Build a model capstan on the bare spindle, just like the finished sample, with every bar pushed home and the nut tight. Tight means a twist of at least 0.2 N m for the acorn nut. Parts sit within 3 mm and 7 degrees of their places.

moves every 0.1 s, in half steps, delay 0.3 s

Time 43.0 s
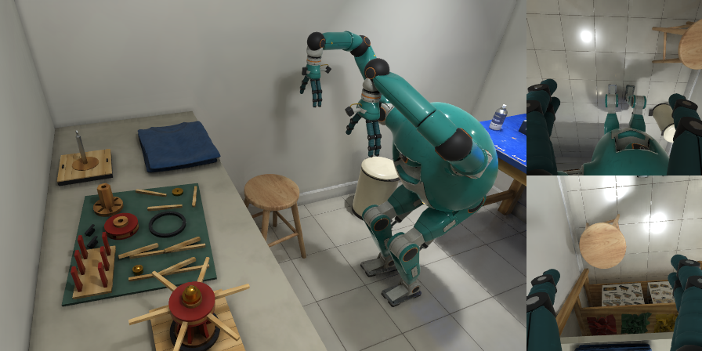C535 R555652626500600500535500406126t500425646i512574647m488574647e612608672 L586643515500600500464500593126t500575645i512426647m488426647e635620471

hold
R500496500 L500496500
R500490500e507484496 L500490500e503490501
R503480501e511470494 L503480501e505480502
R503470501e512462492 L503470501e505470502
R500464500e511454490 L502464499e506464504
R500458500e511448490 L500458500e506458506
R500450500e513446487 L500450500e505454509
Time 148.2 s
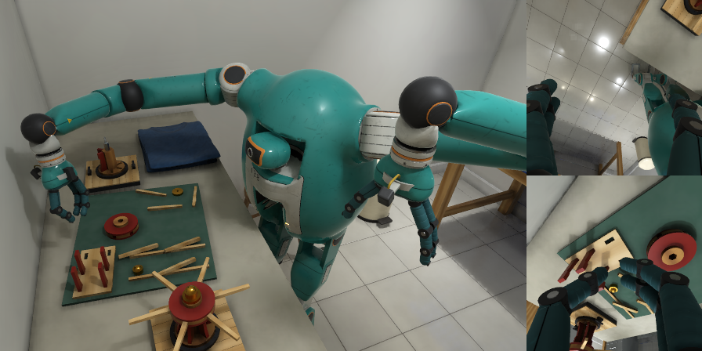C535 R383661430518597484533510594014t500484646i512515646m488515647e403609509 L556605366500600500425500566126t500575645i512426647m488426647e626570380

R504514486499510498500
R500500500
R499500503
R498504501
R498516501
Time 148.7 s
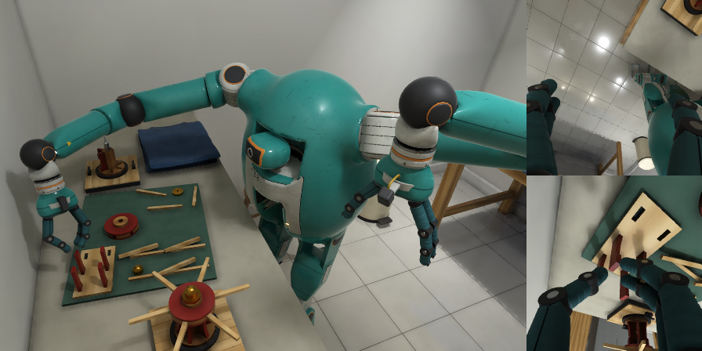C535 R386669415519595475561508579014t500484646i512515646m488515647e406616497 L556605366500600500425500566126t500575645i512426647m488426647e626570380

R501526502501498502500
R501528502
R500524500
R500514500
R500506500500498500500
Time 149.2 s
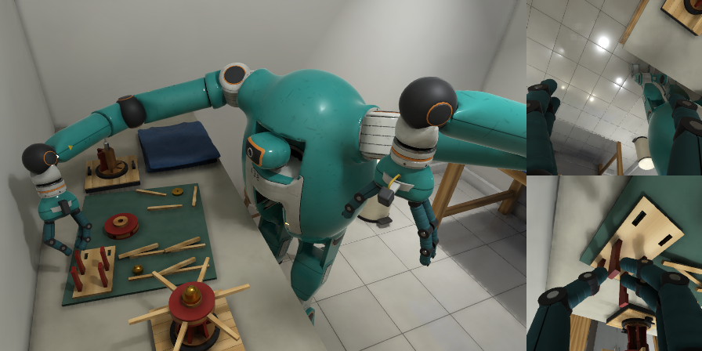C535 R386673415519595475560509579014t500484646i512515646m488515647e406617498 L556605366500600500425500566126t500575645i512426647m488426647e626570380

hold
hold
Rt500505500i500497501m500495500
Ri500496501m500494500
Rt500506500i500495500
Rt500506500i500494500m500494500
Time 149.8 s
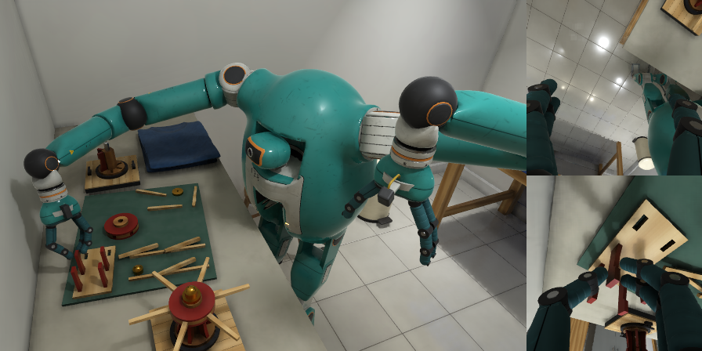C535 R386676415519595476560509580014t500484646i512515646m488515647e407618497 L556605366500600500425500566126t500575645i512426647m488426647e626570380

Rt500506500i500494500m500494500
Rt500500499i500494500m500499500
Rt500504498i500498499m500495498
Rt500508496i500496497m500492496
Rt500514494i500494496m500489495
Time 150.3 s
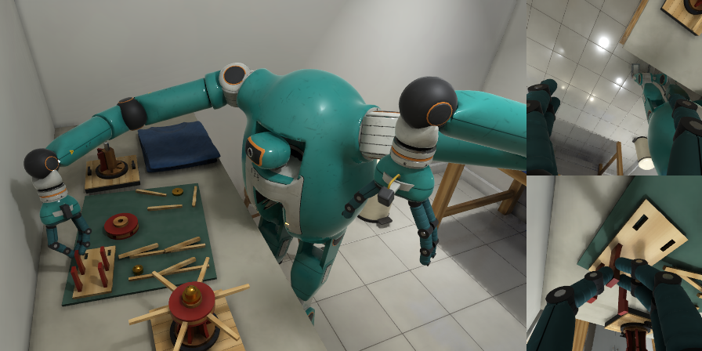C535 R386675415519595475560509580001t500490646i512508647m488509648e407618497 L556605366500600500425500566126t500575645i512426647m488426647e626570380

Rt500513494i500494496m500488494
Ri500494497m500487494
Rm500486494
hold
hold
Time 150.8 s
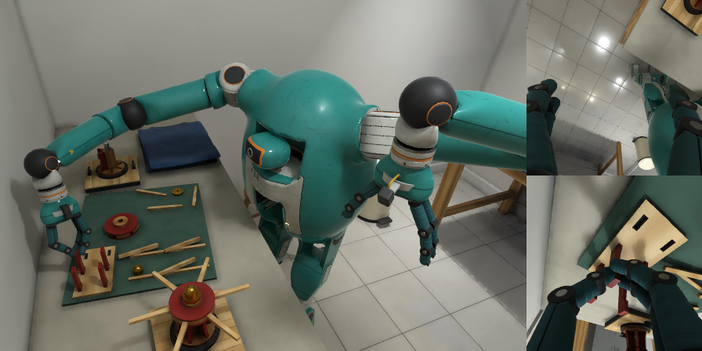C535 R386675415519595476560509580000t500493645i512502644m488509648e407618497 L556605366500600500425500566126t500575645i512426647m488426647e626570380

hold
Re506518498
Re509530497
Re511532496
Re511528494
R500492500
R500482500
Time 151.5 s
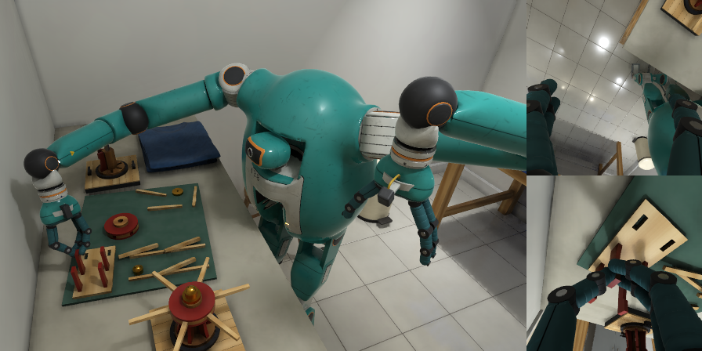C535 R386675415519595475560509580000t500493645i512501644m488509647e408622497 L556605366500600500425500566126t500575645i512426647m488426647e626570380

R496466520504516499500
R495454554515544495500
R492458583523568494500
R489474597524580496500
R489490603524586496500
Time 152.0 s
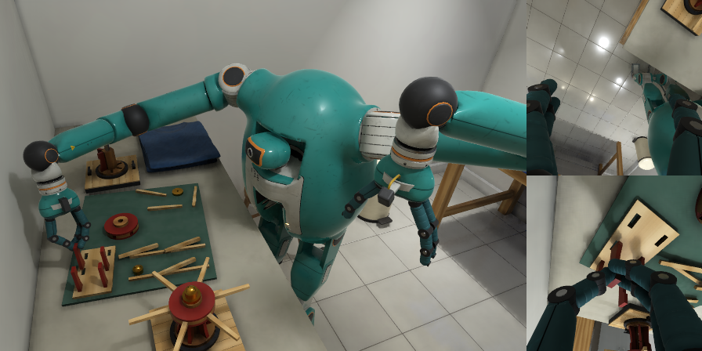C535 R385670419517596476567506574000t500493645i512501644m488509647e408624498 L556605366500600500425500566126t500575645i512426647m488426647e626570380

R489496605522590497500
R489498605521590499500
R489500605520590502500
R489500605516590505500t500510495m500485493
R489500605515592507500
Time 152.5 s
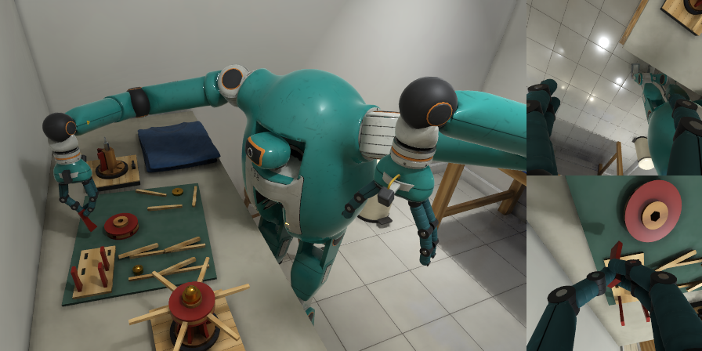C535 R382665446505599488600495504000t500493645i512501644m488509647e405619520 L556605366500600500425500566126t500575645i512426647m488426647e626570380

R489500605511592509500e519476574
R489500605508590512500
R489500605507590515500
R489498603506590517500
R489502603505590520500e535452564
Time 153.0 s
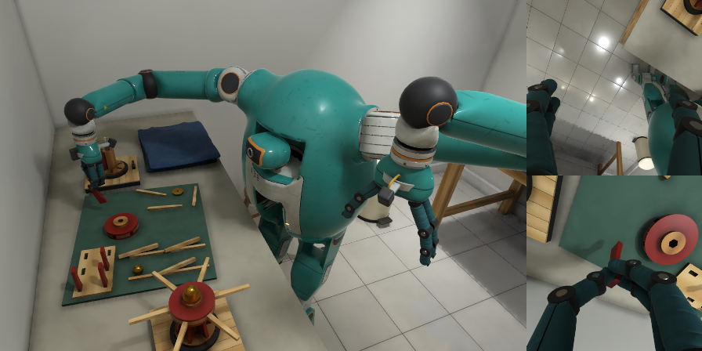C535 R379665476494600502567506426000t500493645i512501644m488509647e409613542 L556605366500600500425500566126t500575645i512426647m488426647e626570380

R489502603501590523500e536442557
R493500585501574521500e531480547
R495500554501546515500e524570532
R494500538499532509500e527630523
R493498536499528509500e528628507
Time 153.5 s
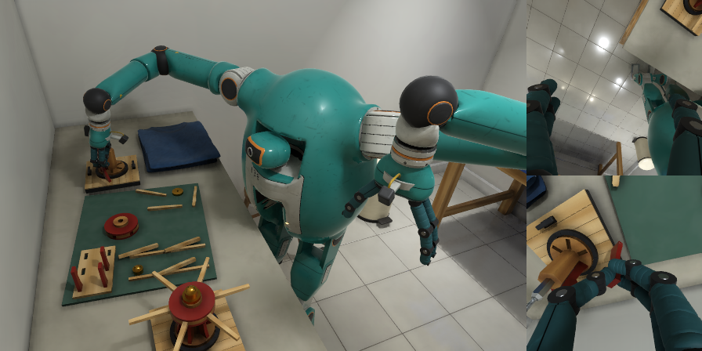C535 R375665505482597516488514402000t500493645i512501644m488509647e418598561 L556605367499600500425500566126t500575645i512426647m488426647e626569380

R497504535501526508500e526608495
R498504532501526508500e523590488
R497500528499526509500e523574486
R498500520500518506500e513544489
Re504516494
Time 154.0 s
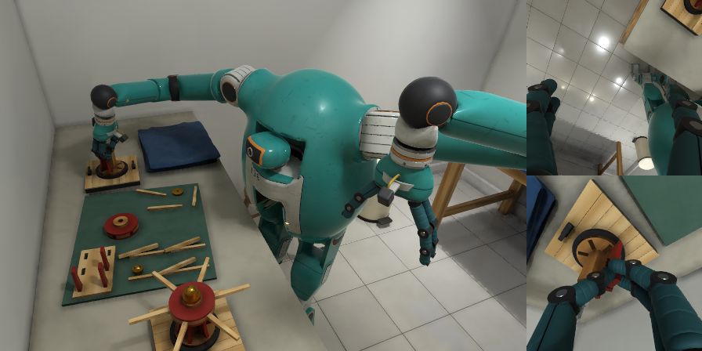C535 R374665516478596520458510410000t500493645i512501644m488509647e425624565 L556605367500600500425500566126t500575645i512426647m488426647e626569380

hold
hold
hold
hold
hold
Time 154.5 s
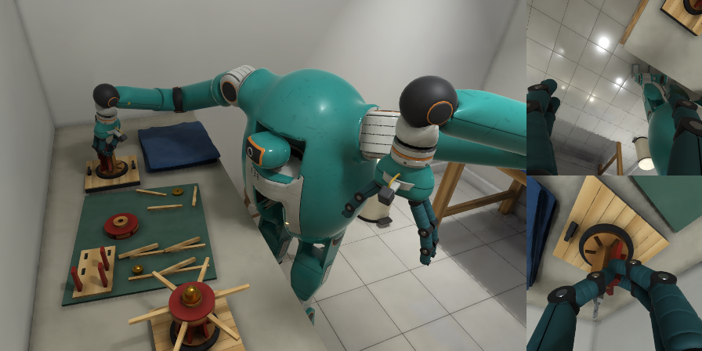C535 R373665519477595522449507414000t500493645i512501644m488509647e428635563 L556605366500600500425500566126t500575645i512426647m488426647e626569380

R499498498
hold
Rt500509496i500497499m500484493
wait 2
R498510507
R498516513500502500500
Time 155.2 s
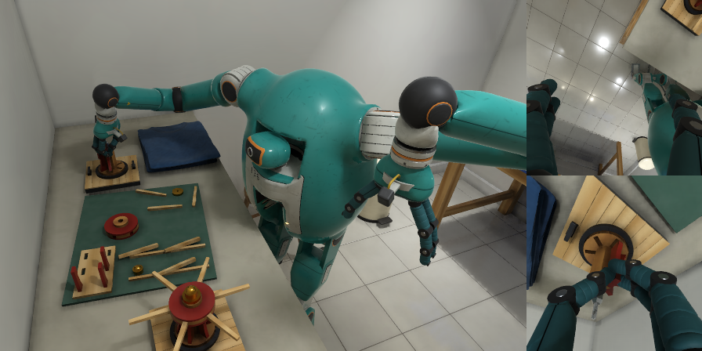C535 R373665519477595522449508414000t500493645i512501644m488509647e428635563 L556605366500600500425500566126t500575645i512426647m488426647e626569380

R499512511
R499502503499500503500
R500500500
R500500500500500500500
hold
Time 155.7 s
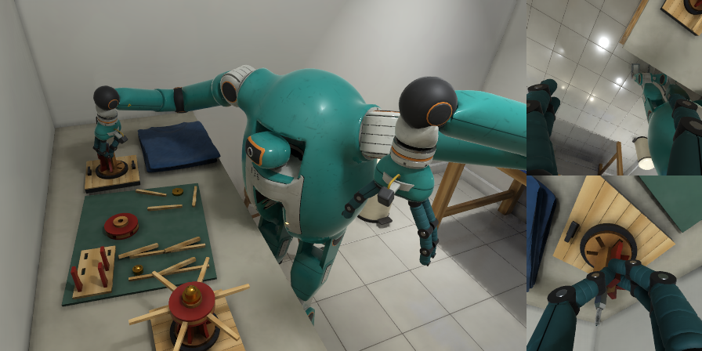C535 R373667520477595522448508415000t500493645i512502644m488509647e429635564 L556605366500600500425500566126t500575645i512426647m488426647e626569380

R500502500
R503506501
R503510501
R500510500
R500508500
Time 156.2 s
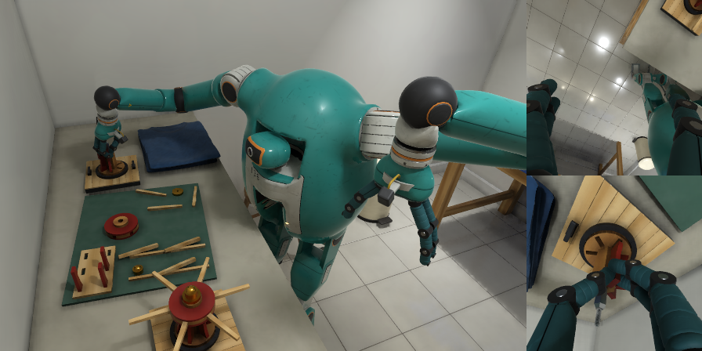C535 R373667520477595522448507415000t500493645i512502644m488509647e429635564 L556605366500600500425500566126t500575645i512426647m488426647e626569380

R500508500
hold
hold
R501500502
R501492502
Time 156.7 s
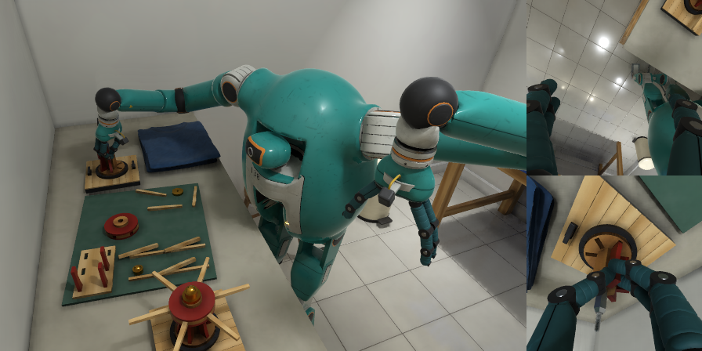C535 R373668520476595522448507415000t500493645i512502644m488509647e430636565 L556605366500600500425500566126t500575645i512426647m488426647e626569380

hold
hold
hold
hold
hold
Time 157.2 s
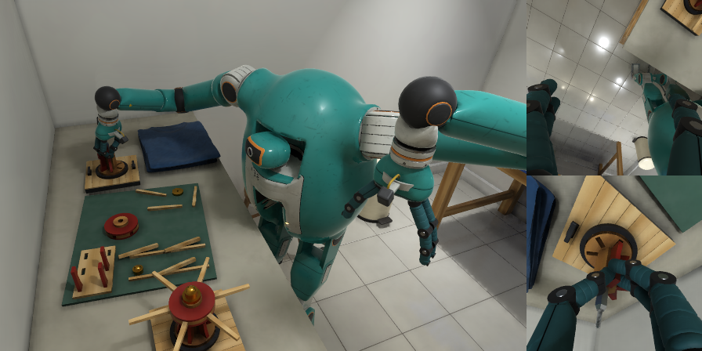C535 R373667521477595522448507415000t500493645i512501644m488509647e430636565 L556605366500600500425500566126t500575645i512426647m488426647e626569380

hold
hold
R499502498
R499506498
R500510500
R500508500
R500504500
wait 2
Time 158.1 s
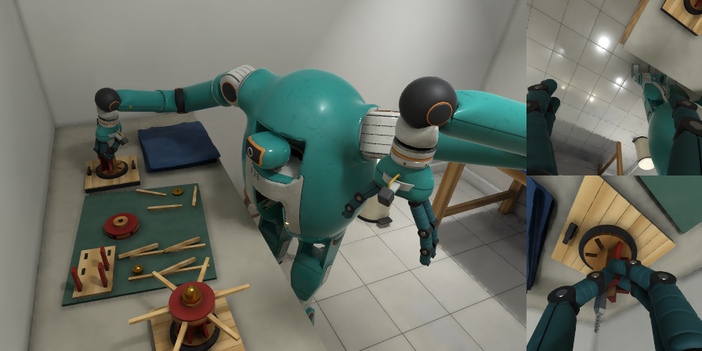C535 R373669520477595522448507415000t500493645i512501644m488509647e430636565 L556605366500600500425500566126t500575645i512426647m488426647e626569380

R500504500t500509496m500484492
R500510500
hold
hold
Rt500507497m500488494
Rt500502499i500499499m500496498
